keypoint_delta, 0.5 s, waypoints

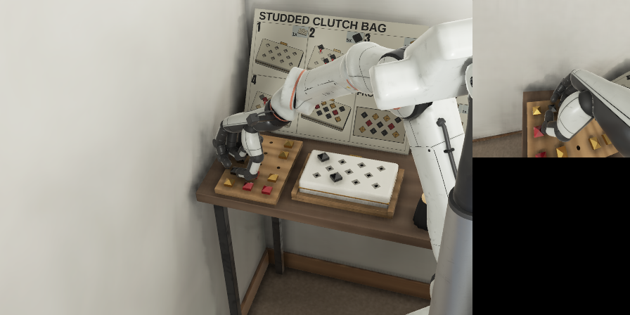R -94 1025 1143, -24 94 -25, -64 4 77, 12, tips 25 43 155, 25 91 156, 9 61 105, -14 58 94, -30 56 84. Camera 1026, -6 65 76, 100 9 0

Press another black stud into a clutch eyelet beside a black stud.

R500500500494500507506499493t499503500i500491500m500500500r500500500l501500499
